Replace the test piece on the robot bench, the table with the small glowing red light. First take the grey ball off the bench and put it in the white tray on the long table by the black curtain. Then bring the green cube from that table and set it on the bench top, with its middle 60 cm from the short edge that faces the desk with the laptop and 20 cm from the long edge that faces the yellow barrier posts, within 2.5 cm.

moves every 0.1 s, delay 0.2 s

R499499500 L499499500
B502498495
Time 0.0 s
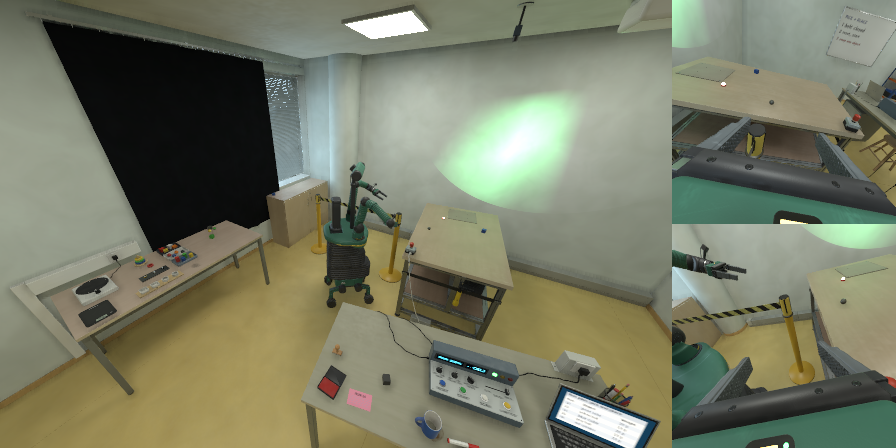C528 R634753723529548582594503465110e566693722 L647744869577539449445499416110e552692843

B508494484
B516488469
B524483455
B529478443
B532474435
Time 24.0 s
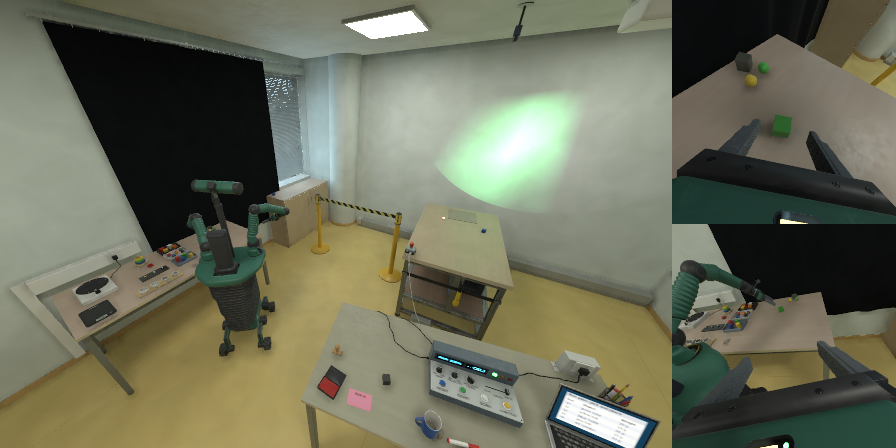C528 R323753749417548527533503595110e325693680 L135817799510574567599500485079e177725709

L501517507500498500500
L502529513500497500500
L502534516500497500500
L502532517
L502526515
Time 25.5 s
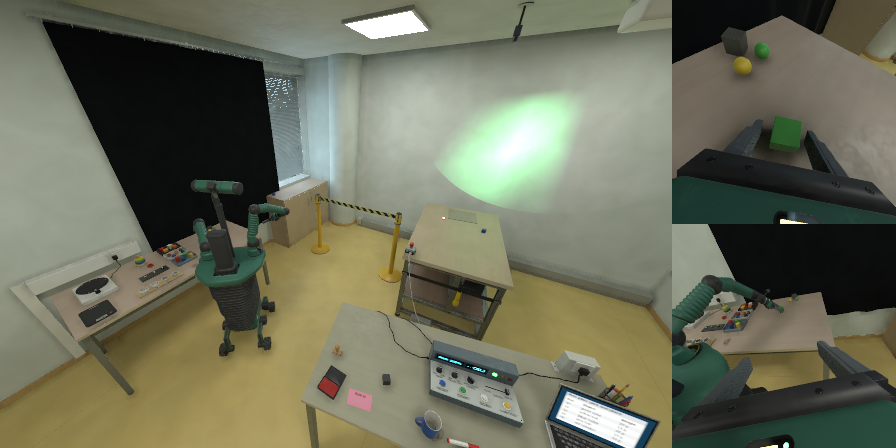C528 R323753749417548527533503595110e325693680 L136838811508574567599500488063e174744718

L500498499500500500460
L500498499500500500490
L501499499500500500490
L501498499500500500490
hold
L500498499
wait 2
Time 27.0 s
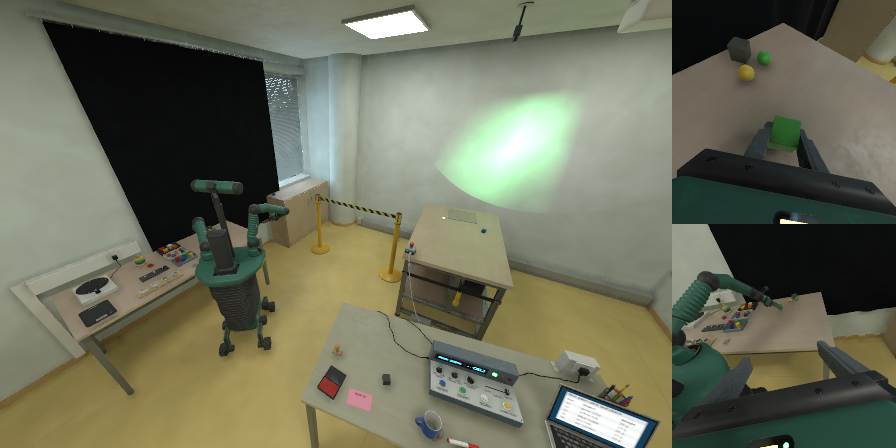C528 R323753749417549527532503595110e325693680 L136831810507574567600500490039e175739716

L510446484500498500500
L513447482499498500500
L515447481499498500500
L517448480500498500500
L519450480500498499500
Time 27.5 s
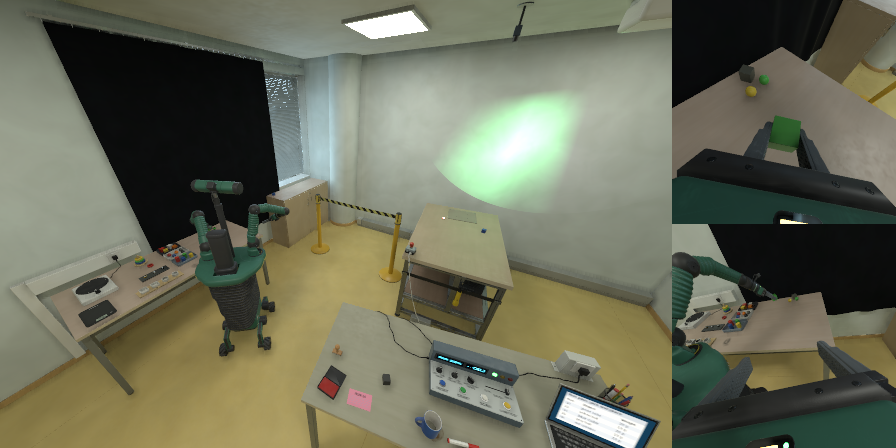C528 R323753749417548527532503595110e325693680 L140803802503573568600501495039e185718707

L520450479500498499500
L520451479500498500500
L520452479500498500500
L519454480499497500500
L517460483
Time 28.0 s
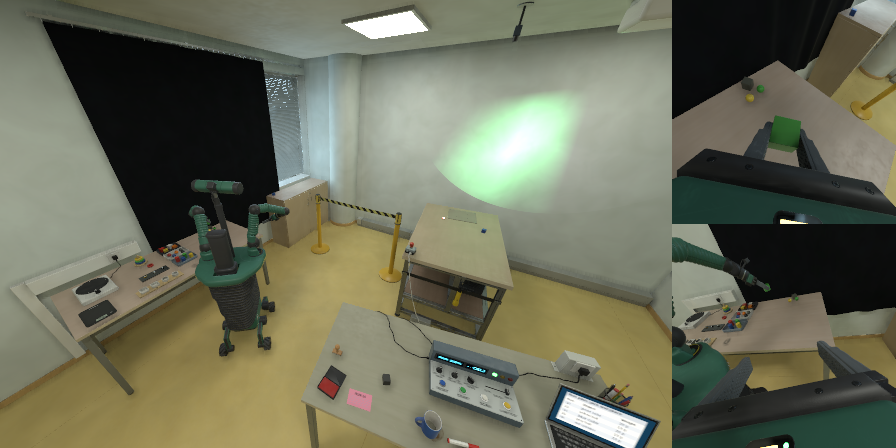C528 R323753749417548527532503595110e325693681 L150778791500573569600501499039e198702692

L513469487500499499500
L506482492
hold
hold
hold
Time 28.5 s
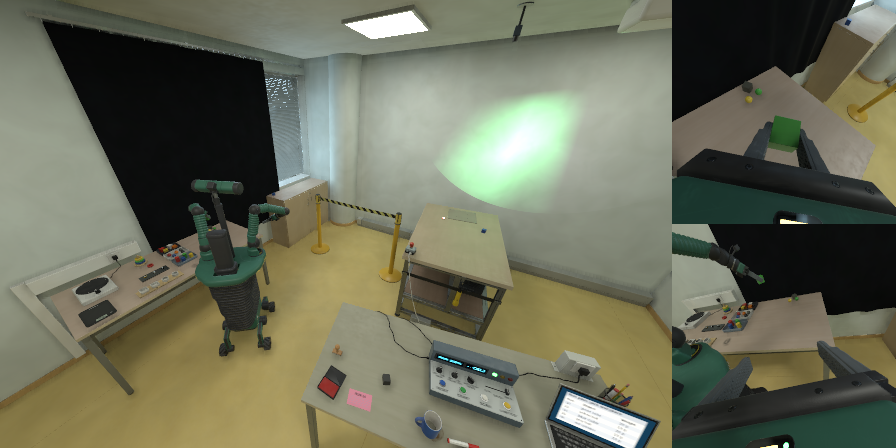C528 R323753749417548527533503595110e326693681 L156763784499573569600500502039e206695679

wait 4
L499498499
hold
L500498498
hold
hold
B501498498
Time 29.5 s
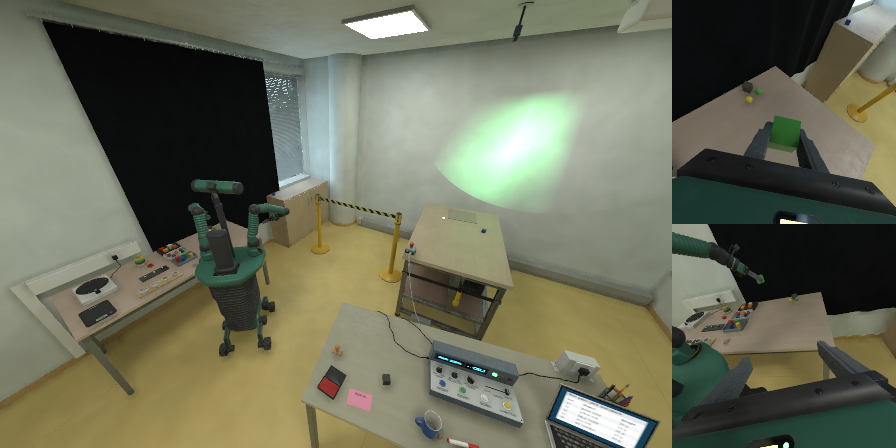C528 R323753749417548527533503595110e326693681 L156763785499573569600500502039e206695679

B504491491
B508481482
B512470472
B515461464
B517453457
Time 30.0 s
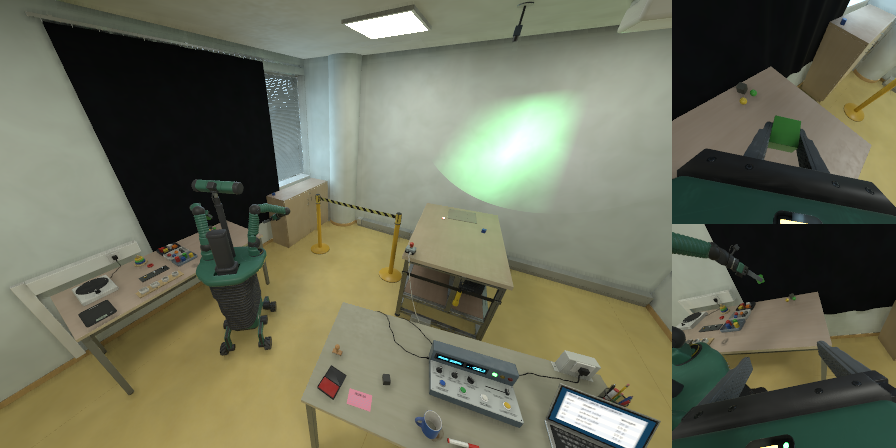C528 R327752749418549530535502594110e330693681 L162763789502573569600499499039e210695683

B519447450
L502497498500499501500 B521442445
B522440443
B523439442
B522440443
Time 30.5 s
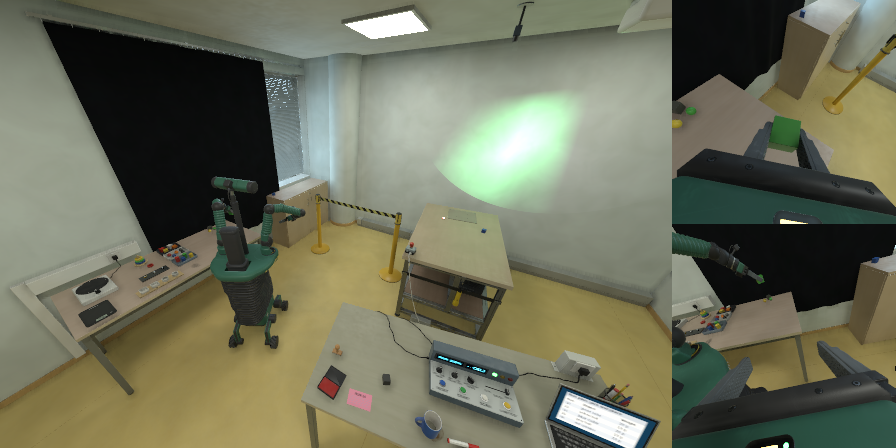C528 R371753749424549543551503586110e361693682 L215763818512573567598500482039e243695704

B521442446
B520446450
B518453455
B515461462
B512469471
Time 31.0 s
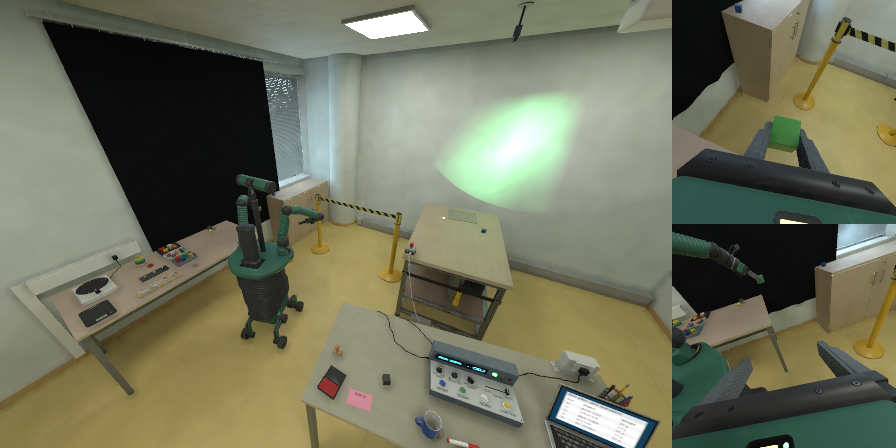C528 R422753740435548558568503573110e396693676 L283763839525573563592501462039e286695723

B508479480
B504490490
L494500500500501499500 B503496494
B509493490
B518487481
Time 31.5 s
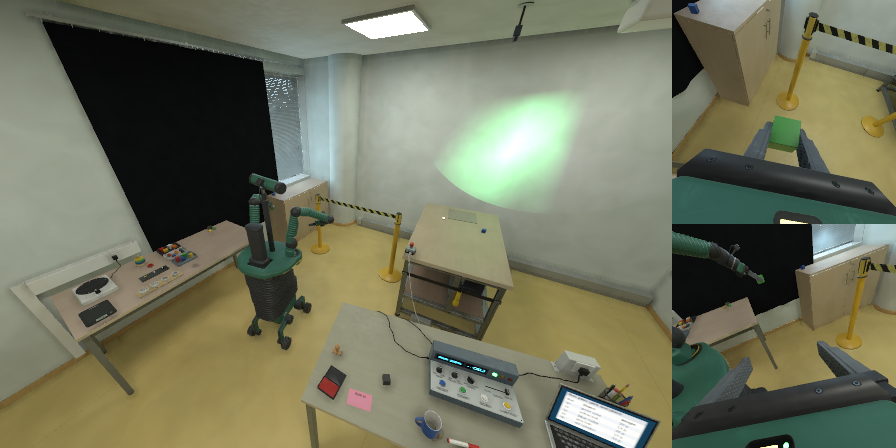C528 R445753731441548565575503566110e411693670 L317763844531573561588501453039e307695728

B526480471
B533473462
B540467455
B545464449
B548462444
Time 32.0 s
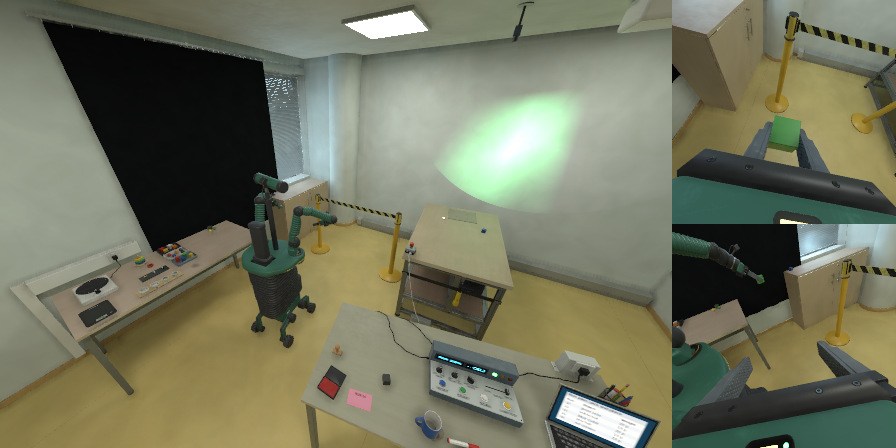C528 R459753730447549569580502559110e425693671 L342764854538573557583500444039e325695739

B550460442
B551460441
B550460442
B548462445
B544465450
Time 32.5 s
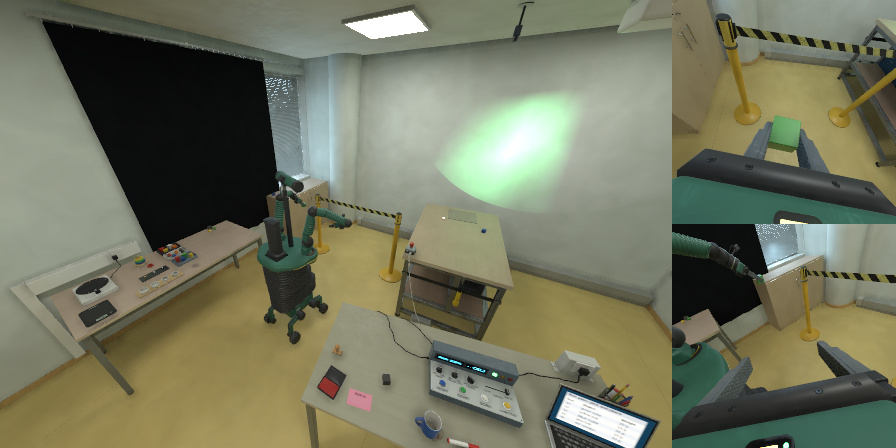C528 R501753719463549579591503541110e453693670 L412763865549573548570500428039e370695756

B538470456
B531476464
B524482473
B516488483
B507495492
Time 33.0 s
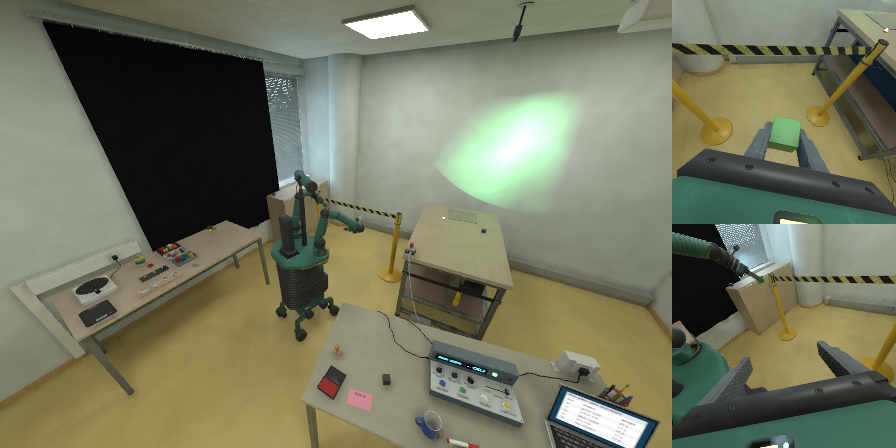C528 R533754703477548585597503524110e476693664 L473763863556573538556501417039e410695764

B506499494
B514499487
B525498478
B535496469
B545495460
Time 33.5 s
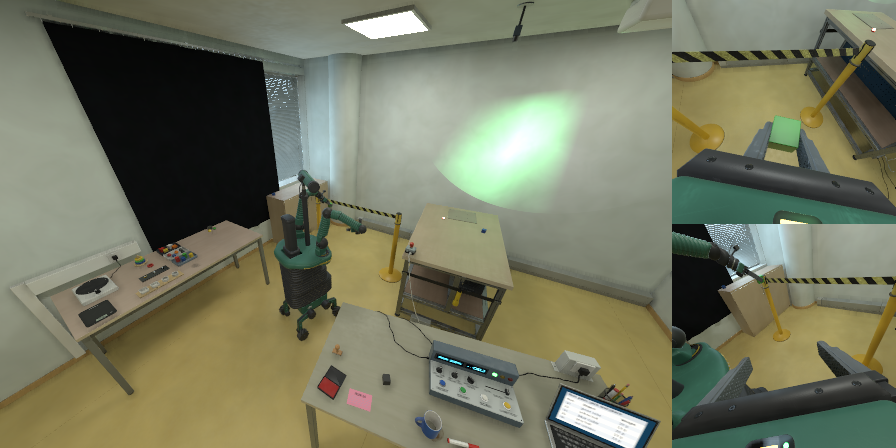C528 R539752699483548586598502518110e484693664 L488762862560572535550500414039e425695769

B553494453
B558493448
B562492444
B564492442
B564492442
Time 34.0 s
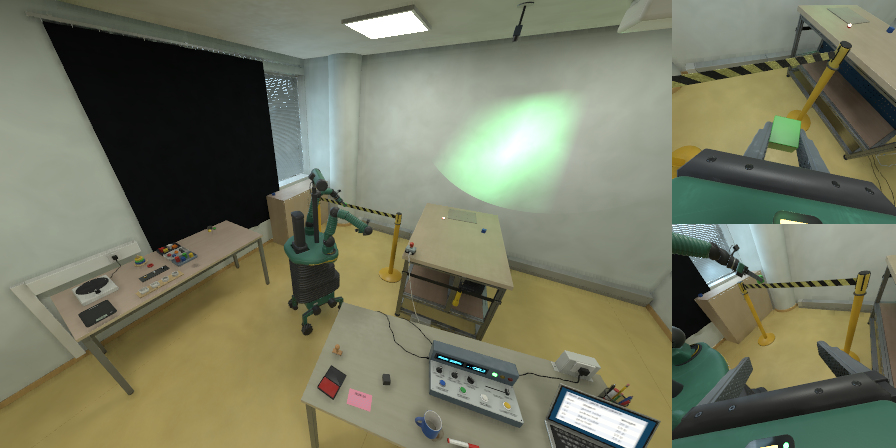C528 R561753694496549587600503503110e498693667 L535763863564573525537500407039e455695779

B563492444
B559493448
B552494453
B545495460
B536496468
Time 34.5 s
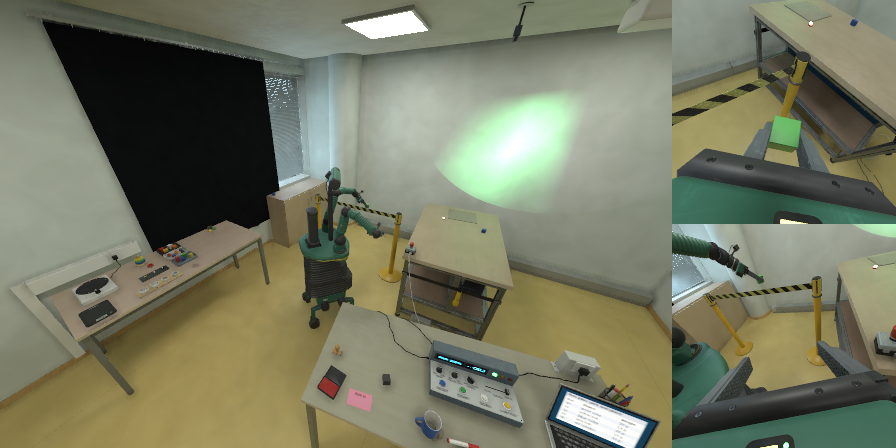C528 R588753681515549586598503482110e521693668 L599763852567573511516500401039e502695787

B526497477
B515499486
B506501494
B507504493
B516508484
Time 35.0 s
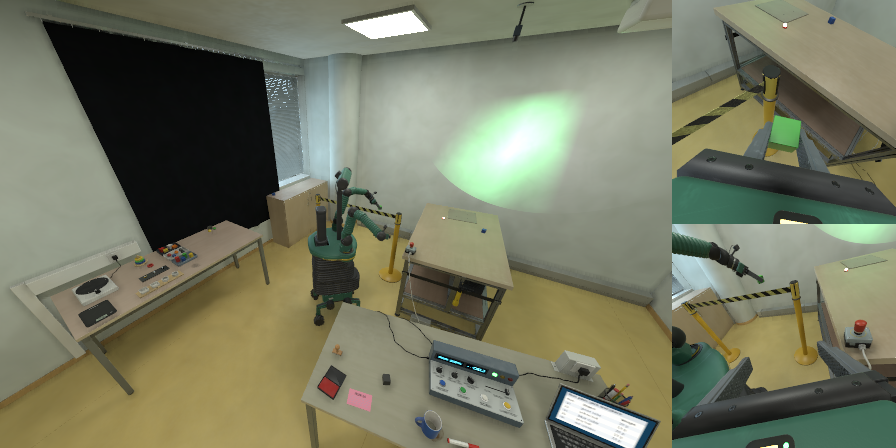C528 R601753672524548584596503471110e532693667 L630763840568573504505501400039e526695786

B526513474
B536518466
B544521459
B550523453
B555525448
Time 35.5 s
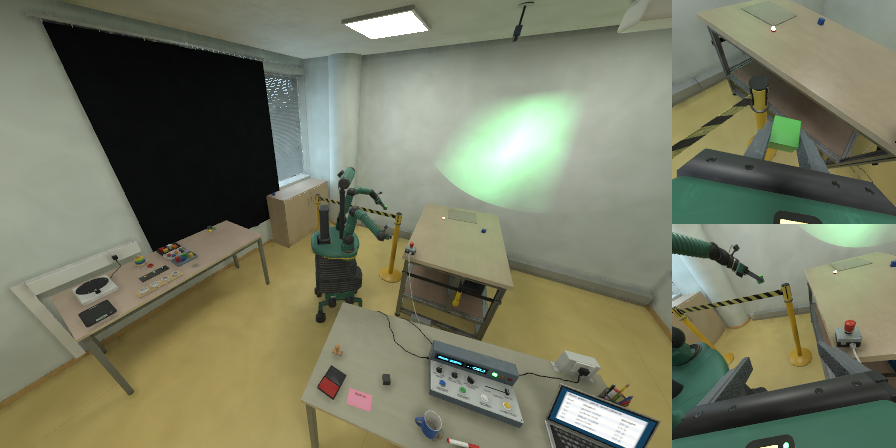C528 R606753671531548582593503464110e538693672 L648763836569573499497501400039e542695792

B559527444
B560527443
L500499500 B559526444
B556525447
B552524451
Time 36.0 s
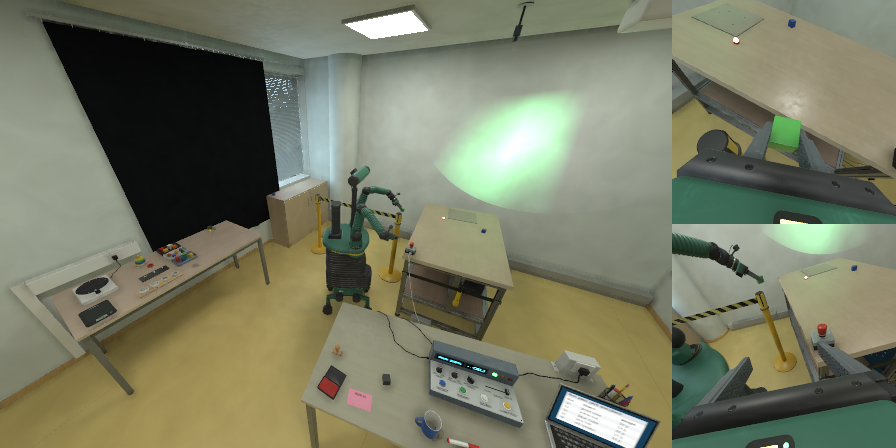C528 R622753669546548574584503446110e555693682 L696763822567573485477500403039e582695799

B546522456
B539519463
B530514471
B520510480
B510505490
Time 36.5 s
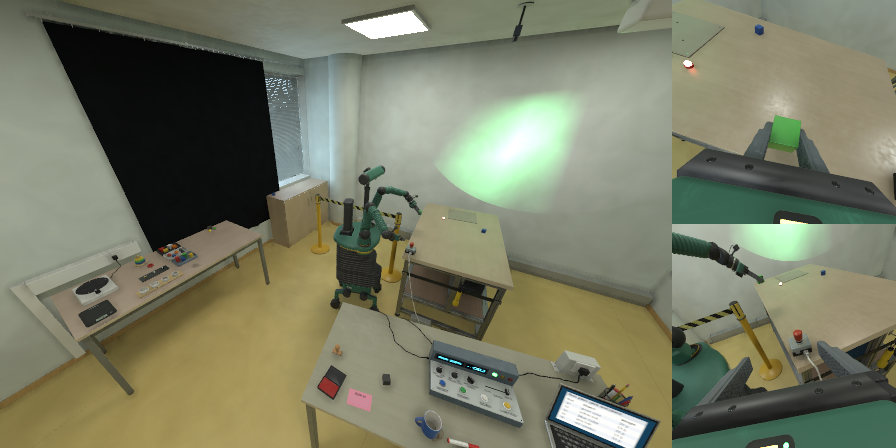C528 R636753664559549565573503432110e571693689 L736764802563573473460500408039e619695799

hold
hold
hold
hold
hold
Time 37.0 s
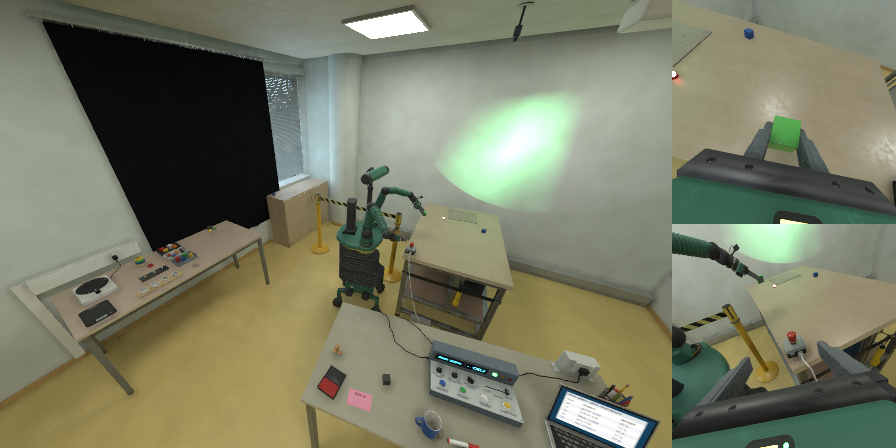C528 R637753662561548562570503429110e575693690 L743763796562573471457500410039e627695798

hold
hold
hold
hold
L501500500
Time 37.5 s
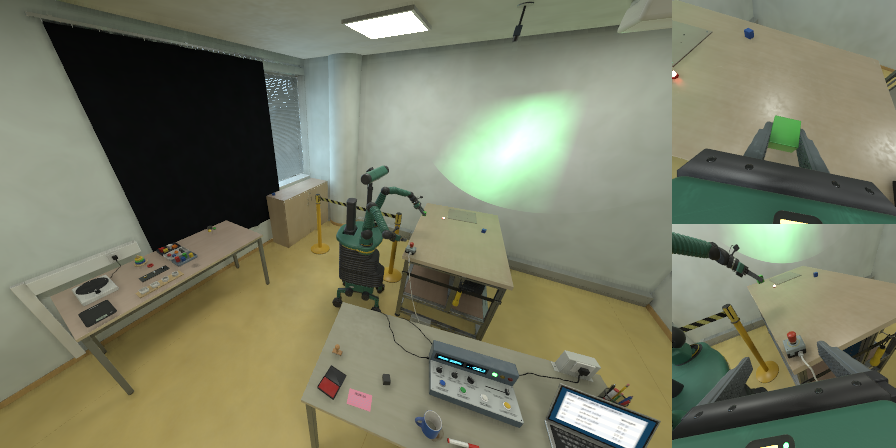C528 R637753662561548563570503429110e575693690 L743763796562573471457500410039e627695798

L507508500
L514518501500499500500
L522529501500498500500
L527535500500498500500
L530537500500498500500
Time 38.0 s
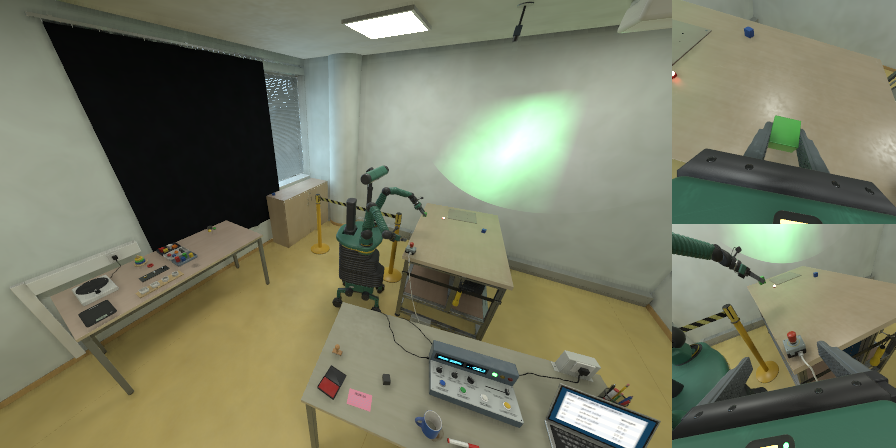C528 R637753662561548562570503429110e575693690 L746767796562573471457500410039e631697797

L530538500500498500500
L530539500500497499500
L530539500500497499500
L528539500
L526538499500498499500
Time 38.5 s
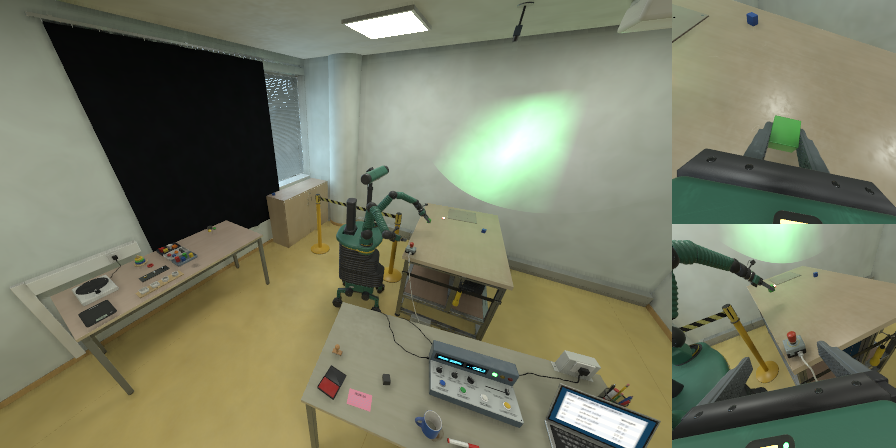C528 R637753662561548562570503429110e575693690 L762787795562574473461500408039e649707796

L521536500
L516533499
L510528499
L506523499
L504517499
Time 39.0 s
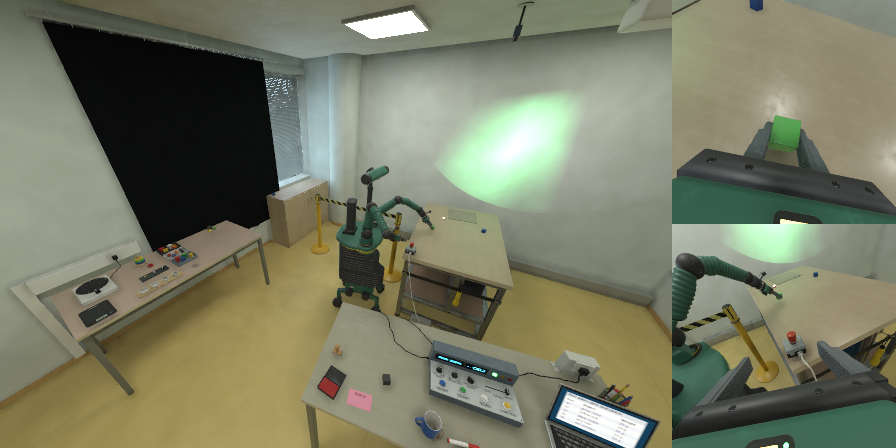C528 R638753662561549562570503429110e575693690 L775808795562574475463500407039e664721797

L501513499500500500500
L500507500
hold
hold
L499499500500500500538
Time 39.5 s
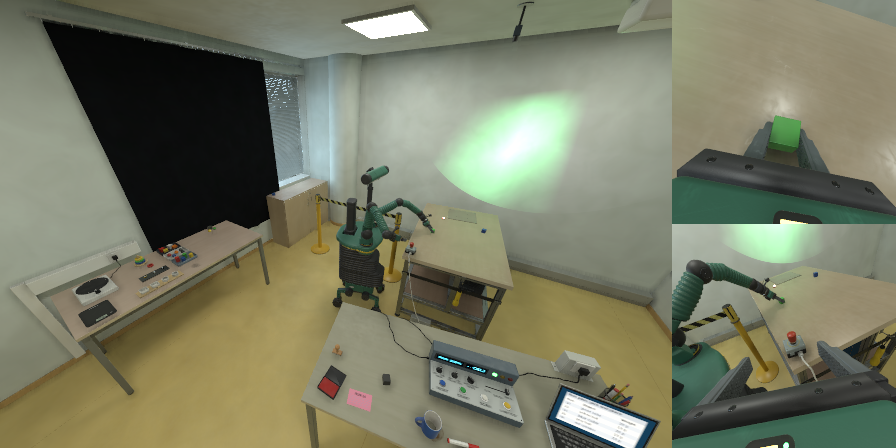C528 R637753662561548562570503429110e575693690 L777817794563574475463500407039e668727798

hold
hold
hold
hold
hold
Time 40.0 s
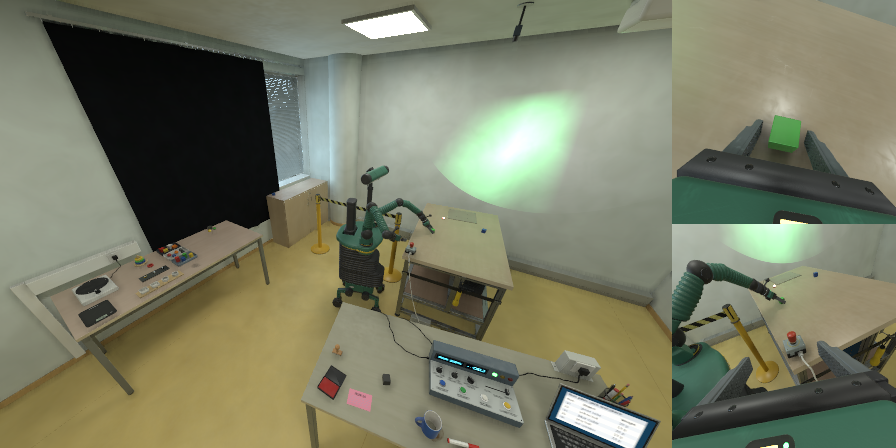C528 R637753662561548563570503429110e575693690 L777817794563574475463500407077e668727798

L499497501
L496491502
L493484503
L489477504
L486471505
L483464506
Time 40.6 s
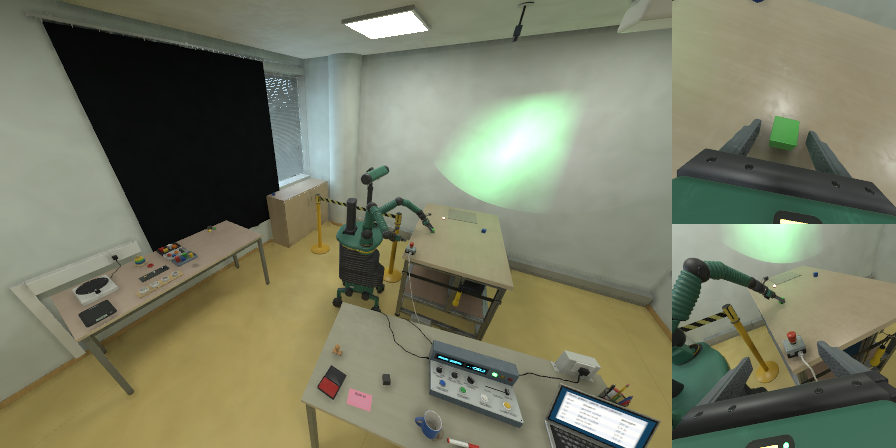C528 R637753662561548563570503429110e575693690 L775813795563574475463500407077e666725798

L482459506
L481456507
L481457506
L484463506
L488472505
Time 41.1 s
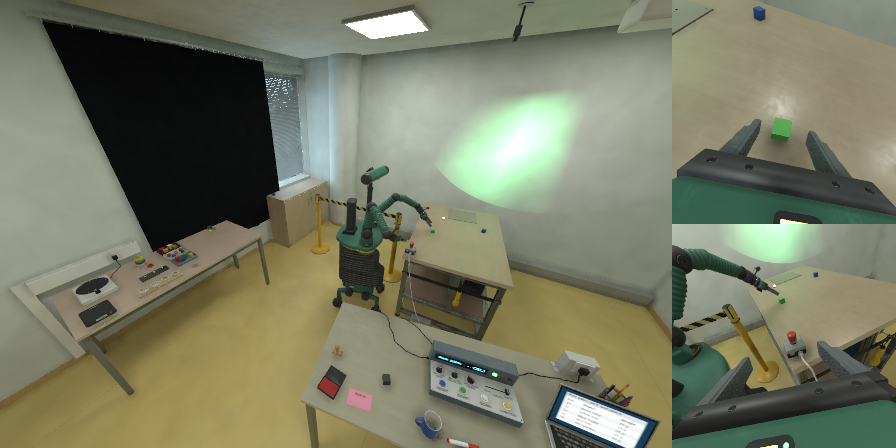C528 R637753662561548563570503429110e575693690 L767794798563574475463500407077e656713798

L494484502
L498494501
hold
hold
L499498501
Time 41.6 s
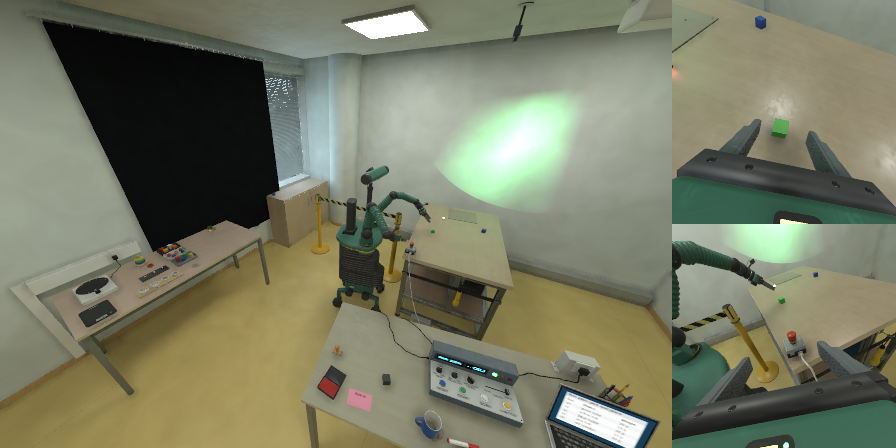C528 R637753662561548563570503429110e575693690 L763784799563574475463500407077e649707797

hold
hold
hold
hold
hold
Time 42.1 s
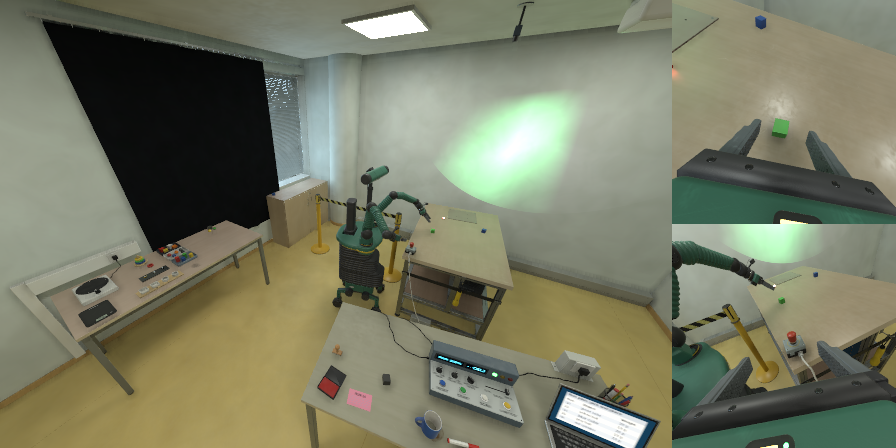C528 R637753662561548563570503429110e575693690 L763784800563574475463500407077e649707797

hold
hold
hold
hold
hold
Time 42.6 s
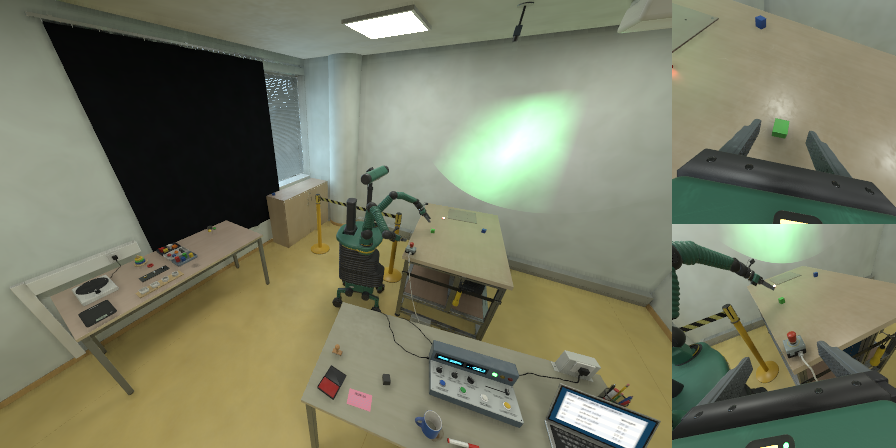C528 R637753662561548563570503429110e575693690 L763784800563574475463500407077e649707797

done
